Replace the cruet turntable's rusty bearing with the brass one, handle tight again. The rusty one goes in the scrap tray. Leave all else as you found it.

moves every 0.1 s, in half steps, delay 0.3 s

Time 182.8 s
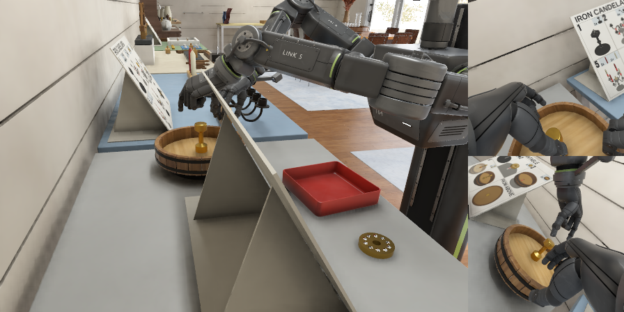C524 R497566464480595475442468425044t513511605i518567606m504567605r489568602l477570592e550501554 L478555442482590541597510520045t513500604i513421605m505463563r492466555l482467550e570529384

R518496512 L512498492530484508500
R512498508 L512498492528484508500
R508498504 L512500492528484506500
L512502492528484506500
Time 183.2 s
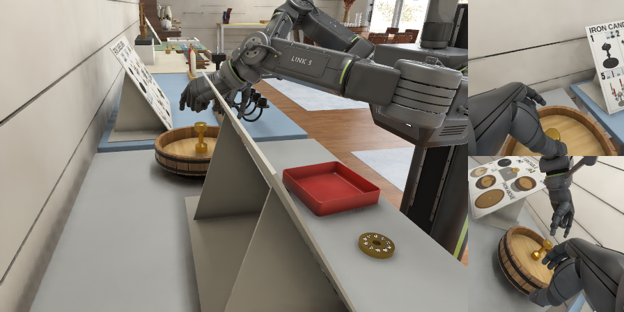C524 R500565467479594474442467426044t513511605i518567606m504567605r489568602l477570592e551503559 L479554441474581553595510531045t513500604i513421605m505463563r492466555l482467550e573531379

L512502492526484506500
L512504492526486508500
L512508492524486508500
L510514490522488506500
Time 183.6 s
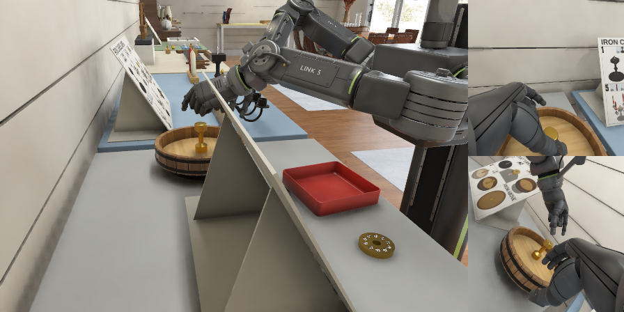C524 R501565467479594474442467426044t513511605i518567606m504567605r489568602l477570592e552503560 L480553440466571562591507541045t513500604i513421605m505463563r492466555l482467550e576535375

L510518488522488506500
L510522488520488506500
L508522490518490506500e512530488
Re496514504 L508522492516492504500
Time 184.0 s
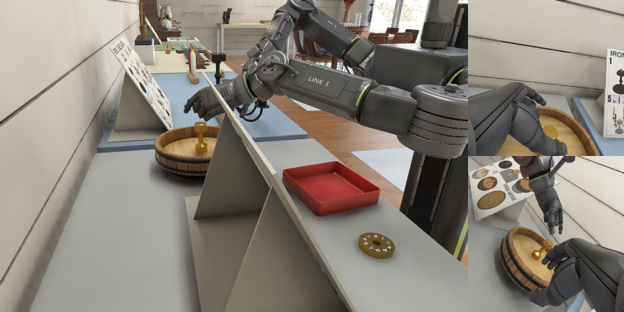C524 R501565467479594474442467426044t513511605i518567606m504567605r489568602l477570592e552503560 L482555439459561568587505549045t513500604i513421605m505463563r492466555l482467550e578540371

L508522494514492504500
L506516496510494502500
hold
hold
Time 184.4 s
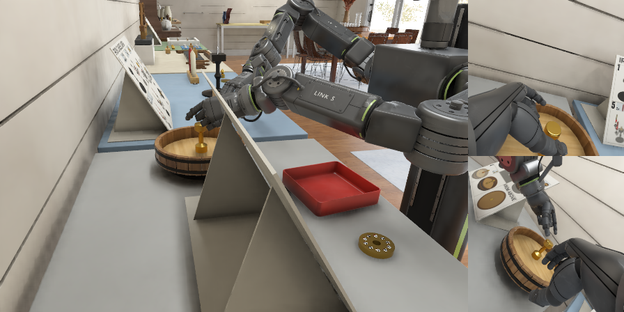C524 R501565467479594474442467426044t513511605i518567606m504567605r489568602l477570592e552504561 L483559437453552571584501555045t513500604i513421605m505463563r492466555l482467550e580545369

hold
L500502502t500498500i500501500
L496506504t500495500i500507500
L494510508t500495500i500510500
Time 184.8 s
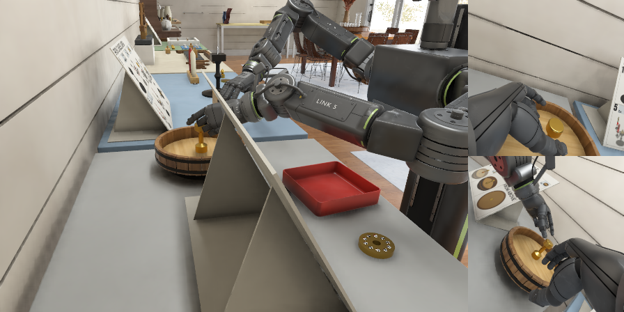C524 R501565467479594474442467426044t513511605i518567606m504567605r489568602l477570592e552505561 L483560437451550572583500556045t513500604i513421605m505463563r492466555l482467550e581547369

L494512510t500495500i500504500
L494514512t500496500i500504500
L496516512t500496500
L496516512t500501500i500500499
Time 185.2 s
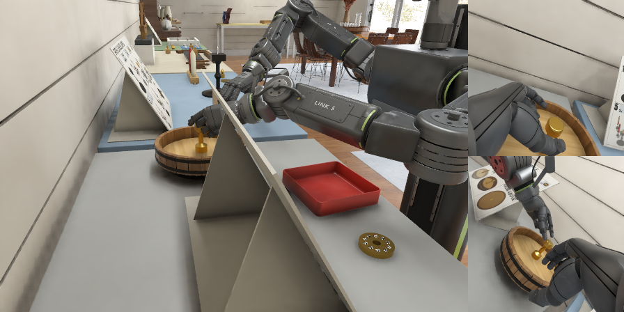C524 R501565467479594474442467426044t513511605i518567606m504567605r489568602l477570592e552505561 L482561438451550572583500556036t513495604i513429606m505463563r492466555l482467550e580547370

L496516512t501485499i501514498m500500498r500500499l500500499
L496512512t500498500i500501500m500500499r500500501l501500500
L496508510i500498501r500500501l500500501
L498504506m500500501l500500501
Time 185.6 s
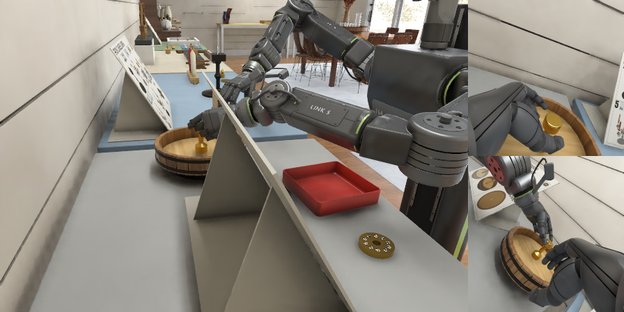C524 R501565467479594474442467426044t513511605i518567606m504567605r489568602l477570592e552505561 L481564439451550572583500556029t513490604i513434605m505463562r492466555l482467550e579549372

hold
hold
hold
Lt500496500i500502500
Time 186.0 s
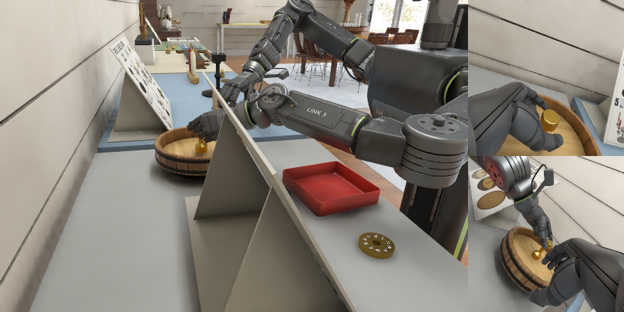C524 R501565467479594474442467426044t513511605i518567606m504567605r489568602l477570592e552505561 L480565441451550572583500556030t513490604i513432606m505463562r492466556l482467550e578550373

Lt500494500i500505500
hold
Lt500495500i500506500
Lt500496500i500506500
Lt500496500i500507500
Lt500496500i500507500
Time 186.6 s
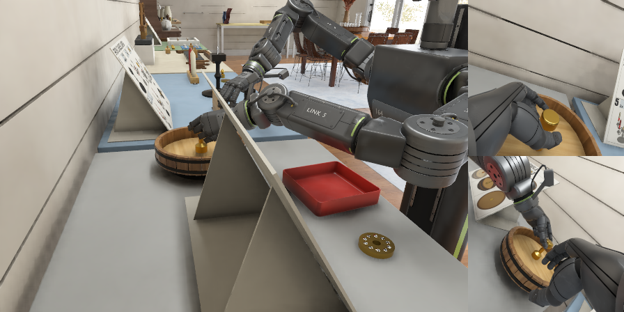C524 R501565467479594474442467426044t513511605i518567606m504567605r489568602l477570592e552505561 L480565441451550572583500556021t513484604i513437606m505463562r492466556l482467550e578550373

Lt500496500i500502499
Lt499500500i500504499
Lt502482495i503522493m500500499r500500498l500500499
Lt504465484i507538481m500500497l500500498
